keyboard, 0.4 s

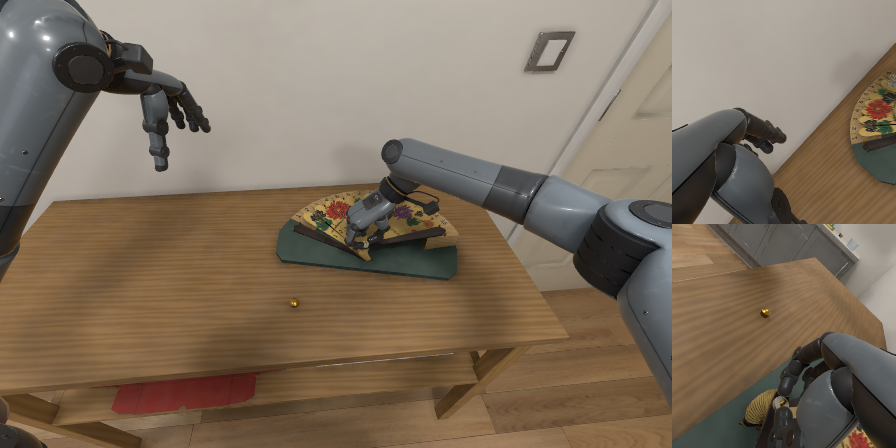R 66 527 455, 0 100 0, -97 0 -26, 3, tips 18 31 107, 25 57 109, 6 44 72, -13 40 64. L -249 243 425, 0 100 0, -14 0 -99, 96, tips 17 13 122, 29 -106 123, 6 -107 125, -18 -107 121. Base. Head 8 45. Camera 588, 0 71 70, 100 0 0

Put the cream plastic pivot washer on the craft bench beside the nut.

R> r3 x3 thumb 0 2 -1 index 0 -2 -1 middle 0 0 -4 ring 0 0 -4
